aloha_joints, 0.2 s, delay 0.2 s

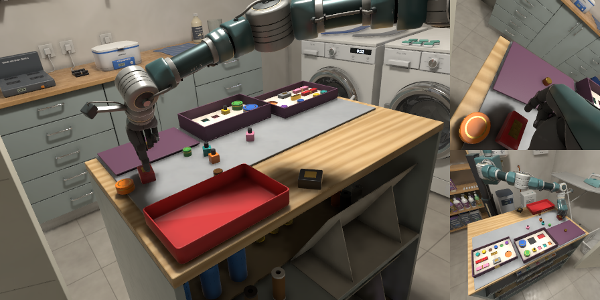R joints 85 25 -105 47 -114 79 -80, 716 -270 60, -4 9 -100, 33 -94 -9, 44, tips 15 6 125, 15 87 126, 6 43 74, -10 40 66, -21 39 60. Torso joints 726. Base. Camera 514 498 449, 0 -89 -45, -99 6 -10
[1.492, 0.431, -1.826, 0.826, -1.992, 1.373, -1.397, 0.46, 0.015, 0.006, 0.125, 0.015, 0.087, 0.126, 0.006, 0.043, 0.074, -0.010, 0.040, 0.066, -0.021, 0.039, 0.060, 0.726, 0.000, 0.000, 0.000]

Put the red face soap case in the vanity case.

[1.474, 0.421, -1.824, 0.795, -1.987, 1.358, -1.413, 0.46, 0.015, 0.006, 0.125, 0.015, 0.087, 0.126, 0.006, 0.043, 0.074, -0.010, 0.040, 0.066, -0.021, 0.039, 0.060, 0.726, 0.000, 0.000, 0.000]
